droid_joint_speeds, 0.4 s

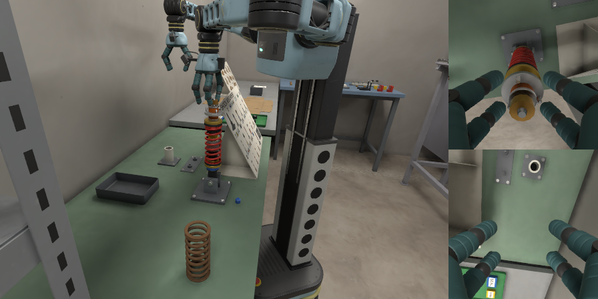R joints 116 70 -106 122 -78 93 -109, 397 -265 399, 0 0 -100, 94 -33 0, 50, tips 19 -33 131, 19 33 131, -19 33 131, -19 -33 131. L joints 95 36 -93 124 -87 87 -43, 352 70 340, 0 0 -100, -65 -76 0, 38, tips 18 27 131, 19 -27 131, -19 -27 131, -19 27 131. Torso joints 807. Base. Camera 550 828 511, -29 -87 -40, -95 31 3

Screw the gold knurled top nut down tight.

[0.00, 0.00, 0.00, 0.00, -0.01, -0.01, 0.00, 0.55, 0.000, 0.000, 0.000, 0.000, 0.000, 0.000, 0.000, 0.000, 0.000, 0.000, 0.000, 0.000, 0.03, 0.11, -0.04, 0.04, 0.01, -0.03, 1.64, 0.66, 0.000, 0.000, 0.000, 0.000, 0.000, 0.000, 0.000, 0.000, 0.000, 0.000, 0.000, 0.000, 0.002, 0.000, 0.000, 0.000]
